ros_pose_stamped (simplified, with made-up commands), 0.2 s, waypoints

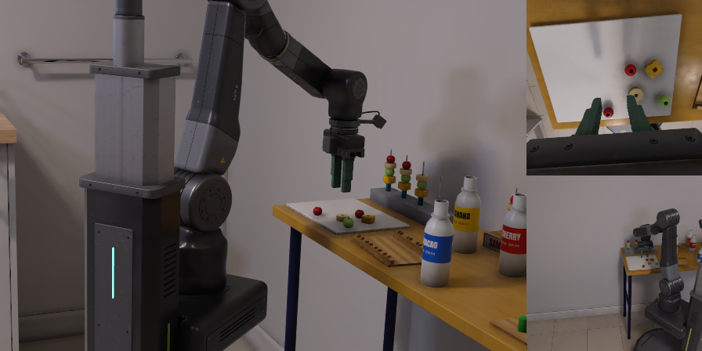R 418 -183 900, 0 -1 -100, -64 -77 0, 35. Base. Camera -1405 -838 1352, 88 41 -22, 43 -90 4
pose: {position: {x: 0.4177, y: -0.1827, z: 0.9004}, orientation: {x: 0.941, y: -0.339, z: 0.003, w: 0.002}}
gripper: {position: 0.0353}
base: {forward: 0.0000, left: 0.0000, turn_left: 0.000}

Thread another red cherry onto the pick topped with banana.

pose: {position: {x: 0.3996, y: -0.1539, z: 0.8868}, orientation: {x: 0.941, y: -0.339, z: 0.000, w: 0.002}}
gripper: {position: 0.0303}
base: {forward: 0.0001, left: 0.0000, turn_left: 0.000}
